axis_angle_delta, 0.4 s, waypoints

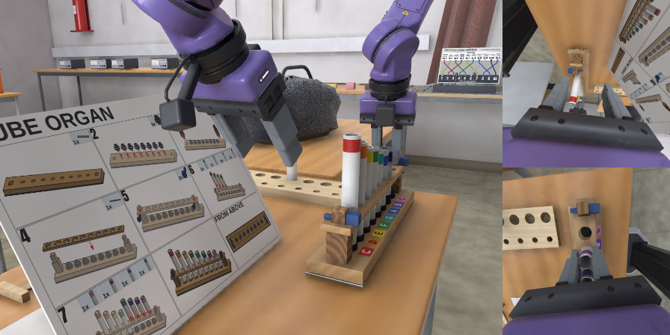R 349 -214 123, 3 -20 -98, -99 -17 0, 24. L 380 180 216, -7 -57 -82, 99 -11 0, 62. Base. Camera 117 603 330, 54 -80 -27, -83 -55 -2

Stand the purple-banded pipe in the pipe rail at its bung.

right position: 0.0 -0.1 -0.6; rotation: -0.53 0.85 -0.04 0.1; gripper: 0.0
left position: 0.0 0.0 0.0
base: 0.0 0.0 0.0
